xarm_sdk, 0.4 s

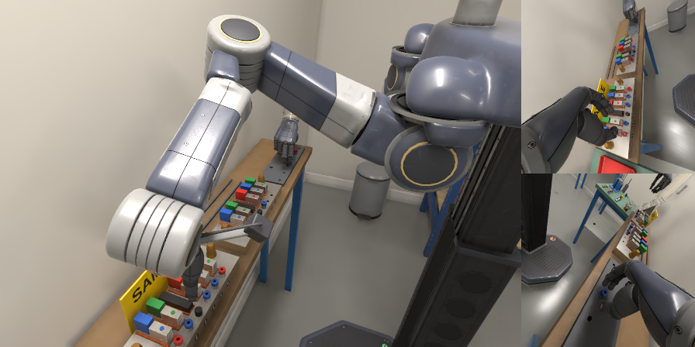R 414 -318 29, 0 1 -100, -7 100 1, 27, tips 15 26 124, 24 68 126, 6 68 125, -10 40 66, -22 39 59. L 368 394 180, 0 0 -100, -57 82 0, 27, tips 15 -26 124, 24 -67 125, 6 -67 125, -10 -40 66, -21 -39 59. Base. Camera 156 661 581, 30 -80 -52, -93 -36 2
right.set_servo_cartesian([413.6, -317.7, 28.9, 179.6, -0.1, -175.9])
right.set_gripper_position(239)
right.move_thumb(15.1, 25.9, 124.2)
right.move_index(23.9, 67.9, 125.6)
right.move_middle(6.2, 67.9, 125.4)
right.move_ring(-10.1, 40.0, 66.0)
right.move_little(-21.7, 39.2, 59.3)
left.set_servo_cartesian([368.3, 393.9, 179.6, -180.0, -0.2, -145.0])
left.set_gripper_position(235)
left.move_thumb(14.8, -25.8, 124.5)
left.move_index(23.6, -67.3, 125.0)
left.move_middle(6.1, -67.5, 125.0)
left.move_ring(-9.9, -39.9, 65.7)
left.move_little(-21.3, -38.8, 59.4)
base.move(0.0, 0.0, 0.0)

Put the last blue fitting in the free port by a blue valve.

right.set_servo_cartesian([413.5, -317.3, 22.3, 179.6, 0.0, -175.9])
right.set_gripper_position(242)
right.move_thumb(15.4, 26.4, 125.0)
right.move_index(23.9, 68.0, 125.6)
right.move_ring(-10.2, 40.0, 65.8)
right.move_little(-21.3, 39.3, 58.7)
left.set_servo_cartesian([368.4, 394.0, 179.6, -180.0, -0.2, -145.0])
left.set_gripper_position(240)
left.move_thumb(14.7, -25.9, 124.5)
left.move_ring(-9.9, -39.7, 64.9)
left.move_little(-20.8, -38.8, 59.3)
base.move(0.0, 0.1, 0.0)
